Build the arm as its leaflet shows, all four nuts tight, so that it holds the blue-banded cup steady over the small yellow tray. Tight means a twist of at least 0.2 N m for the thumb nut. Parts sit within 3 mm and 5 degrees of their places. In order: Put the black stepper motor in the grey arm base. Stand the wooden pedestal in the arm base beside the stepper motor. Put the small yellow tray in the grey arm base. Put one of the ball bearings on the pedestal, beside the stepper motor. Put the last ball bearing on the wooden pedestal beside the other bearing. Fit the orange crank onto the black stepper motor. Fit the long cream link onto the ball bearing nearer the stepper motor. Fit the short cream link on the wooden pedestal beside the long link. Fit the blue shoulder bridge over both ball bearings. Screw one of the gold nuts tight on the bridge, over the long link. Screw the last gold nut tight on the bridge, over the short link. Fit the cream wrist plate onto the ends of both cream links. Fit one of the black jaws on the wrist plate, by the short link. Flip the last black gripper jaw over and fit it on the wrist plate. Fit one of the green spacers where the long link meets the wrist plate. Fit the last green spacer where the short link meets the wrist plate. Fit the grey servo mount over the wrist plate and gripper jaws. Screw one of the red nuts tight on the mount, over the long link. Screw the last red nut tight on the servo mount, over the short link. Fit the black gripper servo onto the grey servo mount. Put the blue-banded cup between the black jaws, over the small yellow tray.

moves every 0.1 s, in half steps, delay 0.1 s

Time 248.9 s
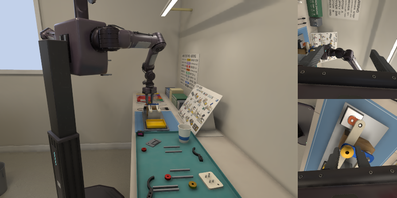C515 R505594568500600499579501561031e514482506 L421528613600500505500400500110e314468576

R500498497502500499493
hold
R500498497501500502493
R500498497500500500504
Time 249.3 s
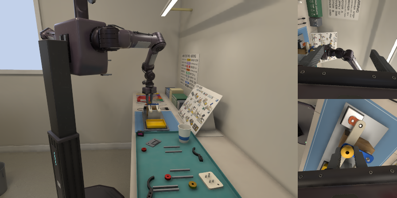C515 R505594568500600500579500561029e514481506 L421528613600500505500400500110e314468576

hold
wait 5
R500498497500548500500
R500498497500596500500
R502498496500612500500
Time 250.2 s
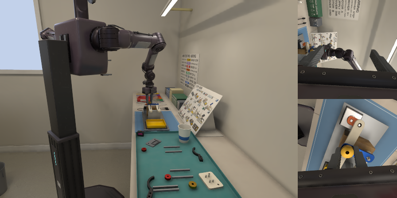C515 R505594568500600499587500549029e514483506 L421528613600500505500400500110e314468576

R503498497502612499500
R503498497500612500500
R503498497500614500500
R503498497502614499500
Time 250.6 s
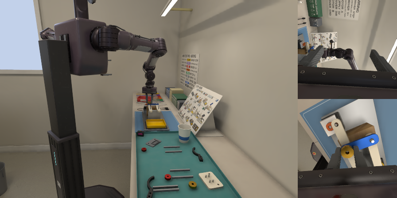C515 R505594568499600500595500467029e516490502 L421528613600500505500400500110e314468576

R503498497500612500500
R503498495500612500500
R503498495499612498500
R503498495499612498500
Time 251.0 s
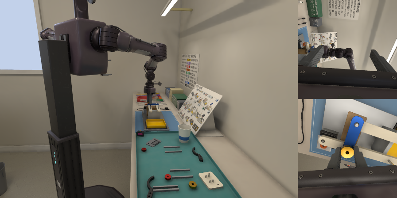C515 R505594567499600500527500404029e517498499 L421528613600500505500400500110e314468576

R503498495499614498500
R503498495499614498500e491520502
R503498495500612500500e497500503
R502498493500612500500
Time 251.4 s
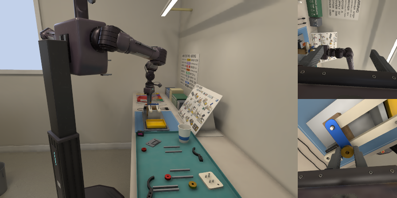C515 R505594567500600500454500411029e517502498 L421528613600500505500400500110e314468576

R502498493499612498500e497500505
R502498493497612500500
R501498494498612501500e495500509
R501498494500614500500e498494507
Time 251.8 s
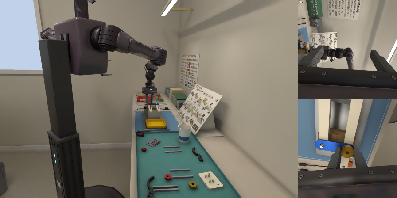C515 R505594567500600500403500476029e516503498 L421528613600500505500400501110e314468577

R501498494500612500500e498496507
R501498494500612500500e497500505
R501498494500606500510e497500505
R501498494500566500508
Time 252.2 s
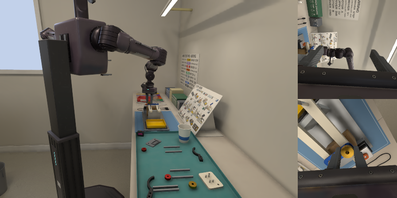C515 R505594567500600500418500558029e517502498 L421528613600500505500400501110e314468576

hold
hold
hold
hold
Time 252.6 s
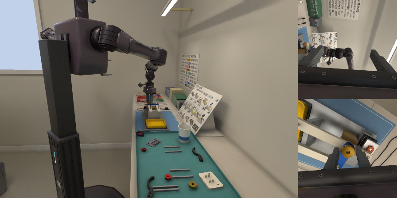C515 R505594567500600500439500579037e517503497 L421528613600500505500400500110e314468577

R497500497500500500500
hold
hold
R500498497
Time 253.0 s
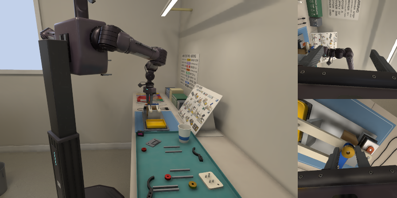C515 R505594567500600500439500579037e517503498 L421528613600500505500400501110e314468577

hold
R500498497500492500500
R499498498500452500500
R499498498500410500500
R500498497500392500500e498474514
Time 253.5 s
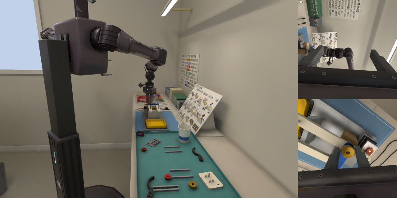C515 R505594567500600500427500569037e516502498 L421528613600500505500400500110e314468577

R500498497500388500500
R500498500501386502500
R502498499500386500500
R500498497500388500500e494468515
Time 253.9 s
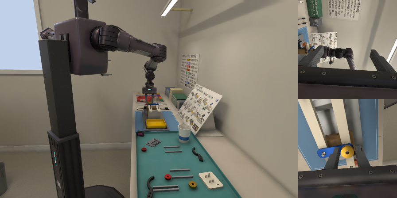C515 R505594568500600500400500491037e517497500 L421528613600500505500400500110e314468577

R500498497500388500500
R500498497500388500500
R497498497501388502500
R499498496501388502500e491468515
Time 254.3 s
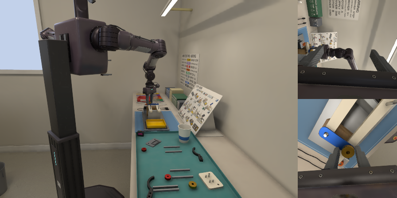C515 R505594568500600499441500419037e516490503 L421528613600500505500400500110e314468577

R502498496502386499500
R500498497502386499500
R500498497500388500500
R500498497500388500500e490486510 Le500504503
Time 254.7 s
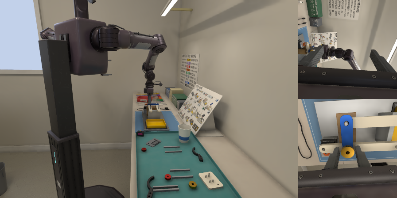C515 R505594568500600500533500406037e514482506 L421528613600500505500400500110e314468576

R499498496501388502500e500500503
R500498497501388502500e500508500
R500498497500388500500e497504503 Le500504503
R500498497502388499500e498498507
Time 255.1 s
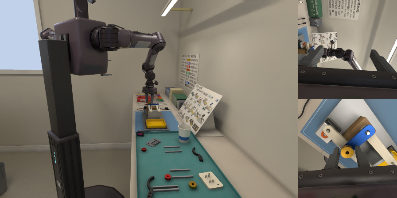C515 R505594568499600500588500453037e514482506 L421528613600500505500400500110e314468576

R499500496500388500500e497502505
R499498496500388500500e497504503 Le503502503
R500498497500394500493e498504504
R500498497501434502500
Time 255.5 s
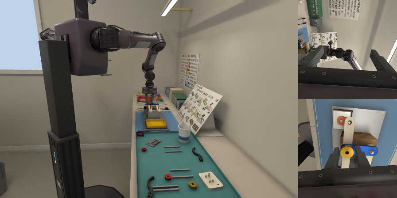C515 R505594568500600500593500536037e514481506 L421528613600500505500400501110e314468576

hold
R500496497500498500500
R502500496500500500493
hold
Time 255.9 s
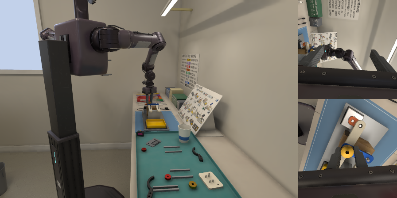C515 R505594568500600500579500561030e514481506 L421528613600500505500400500110e314468576

R503500497500500500493
R503500497500500500504
hold
hold
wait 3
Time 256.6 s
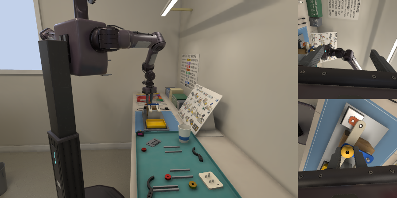C515 R505594568499600500579501562029e514481506 L421528613600500505500400500110e314468576

hold
R502500499500548500500
R502500499500596500500
R503500497500612500500
R503500497500614500500
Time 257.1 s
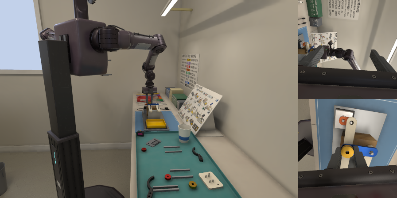C515 R505594568499600500599501511029e515486504 L421528613600500505500400500110e314468576

R503500497499616498500
R503500497499614498500
R503500497500614500500
R503500497502614499500
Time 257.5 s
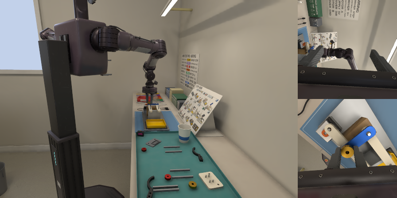C515 R505594568499600500580500440029e516491502 L421528613600500505500400500110e314468576

R503498497499614498500e496524498
R503498497500614500500
R503498497500614500500
R503498497499614498500
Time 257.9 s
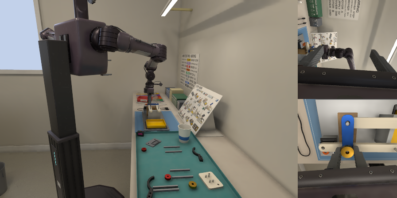C515 R505594567499600500496500400029e517499499 L421528613600500505500400500110e314468576

R503498497499614498500
R502498496499614498500e495510504
R502498496500614500500e498500504
R502498496500614500500e498496507
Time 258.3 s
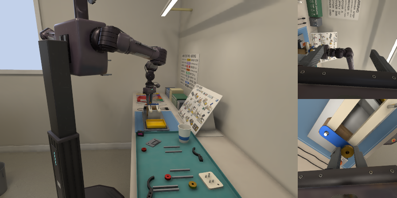C515 R505594567500600500429500429029e517502498 L421528613600500505500400501110e314468576

R502498496500614500500e496500508
R500498497500612500500e497500505
R500498497500612500500
R500498497500614500500e497498505
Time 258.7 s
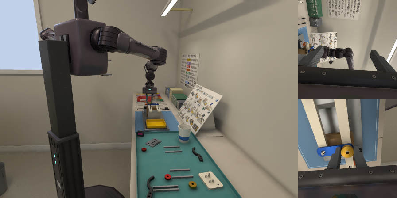C515 R505594567500600500400500507029e517502498 L421528613600500505500400500110e314468576

R502498499500614500500
R502498499500604500510
R502498499500566500508
hold
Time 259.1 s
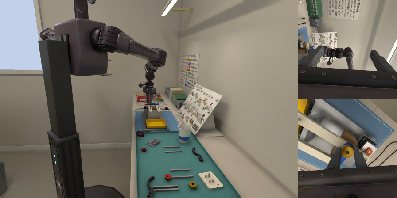C515 R505594567500600500435500576029e516504498 L421528613600500505500400500110e314468576

hold
R500498497
R499498496
hold
hold
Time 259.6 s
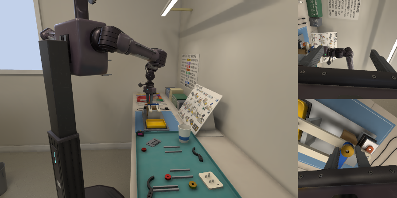C515 R505594568500600500438500578037e516504498 L421528613600500505500400500110e314468576

hold
R500498497500454500500
R500498497500408500500e499480511
R497498497500390500500
R497500497500390500500
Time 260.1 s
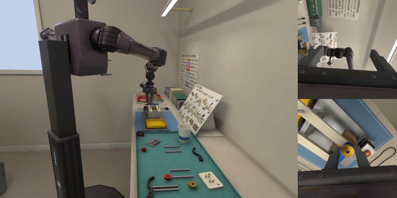C515 R505594568500600500415500553037e517502498 L421528613600500505500400500110e314468576

R497500497501390502500e498474514
R499498496500390500500
R499498496500390500500
R499498496500390500500
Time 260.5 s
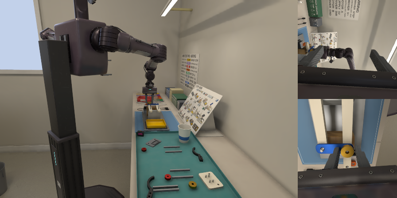C515 R505594568500600500404500473037e517497500 L421528613600500505500400500110e314468576

R500498497501390502500e496470511
R500498497501390502500
R500498497502390499500
R499498496502390499500
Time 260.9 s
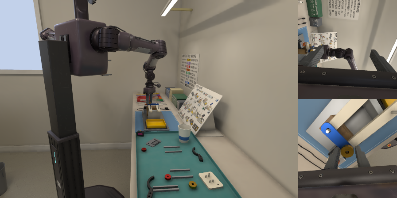C515 R505594568499600500456499410037e516491502 L421528613600500505500400501110e314468576

R500498497500390500500e487470516
R500498497500390500500
R500498497500390500500
R499500496501390502500
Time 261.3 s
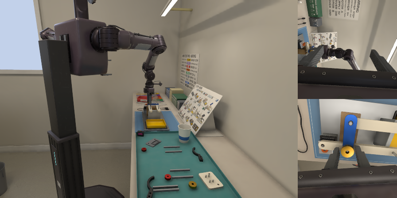C515 R505594567500600500547500412037e514483506 L421528613600500505500400500110e314468576

R500498497501390502500e495492507
R500498497500390500500e497504505
R500498497500390500500e497504505
R500498497501398502493e500504503
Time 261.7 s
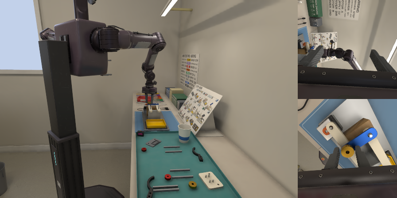C515 R505594567500600499594500466037e514482506 L421528613600500505500400501110e314468576

R499500496501436502500
hold
hold
R500498497500500500493
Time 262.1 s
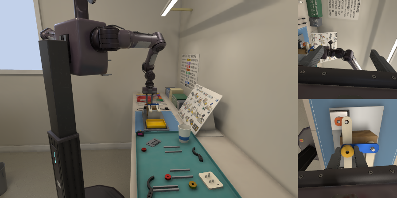C515 R505594567500600500599501514030e514481506 L421528613600500505500400500110e314468576

hold
R500498497502500499493
R500498497502500499504
hold
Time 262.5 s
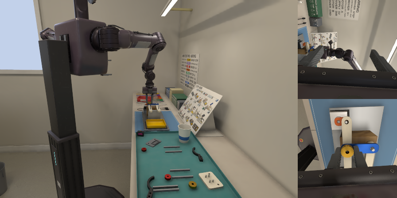C515 R505594567500600500599500515029e514481506 L421528613600500505500400500110e314468576

hold
hold
R500498497500500500500
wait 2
R500498497500542500500
R497498497500584500500
R499498498500598500500
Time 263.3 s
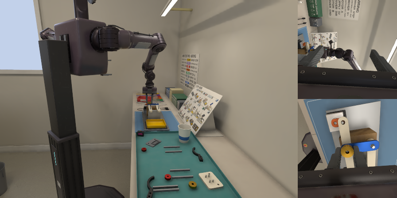C515 R505594567500600500600500493029e514483505 L421528613600500505500400500110e314468576

R499498498500598500500
R499498498500600500500
R500498497500600500500
R500498497500598500500
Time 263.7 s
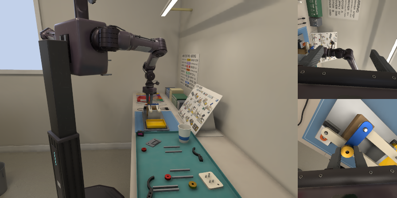C515 R505594567500600500568500427029e516489503 L421528613600500505500400500110e314468576

R500498497500600500500
R497498497500602500504
R497498497499594498500
R497500497500558500500
